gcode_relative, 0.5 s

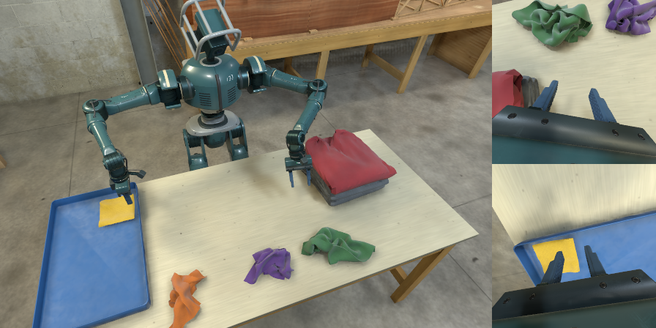R 409 -483 968, 0 0 -100, 100 -1 0, 40. L 585 228 973, 43 2 -90, -34 -92 -18, 59. Base. Camera 1317 -288 1938, -67 24 -70, 34 94 0

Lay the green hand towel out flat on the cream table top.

T2 G91 G1 X66.0 Y10.9 Z-39.8 A-7.9 B-11.1 C11.3 S59.5
